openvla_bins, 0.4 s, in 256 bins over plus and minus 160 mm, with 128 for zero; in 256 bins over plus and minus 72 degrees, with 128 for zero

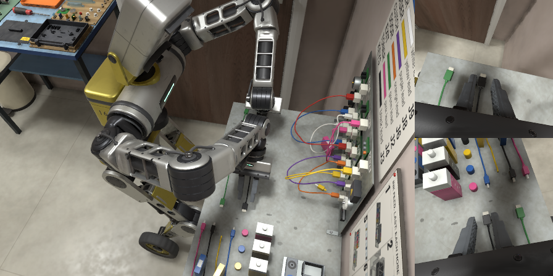R 111 165 963, -8 94 34, -96 -16 22, 25. L 198 -106 1152, 22 2 98, 96 17 -22, 25. Base. Camera 939, -8 -58 -81

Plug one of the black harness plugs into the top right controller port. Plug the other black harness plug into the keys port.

128 131 133 128 128 128 58 128 131 133 128 128 128 58 128 128 128
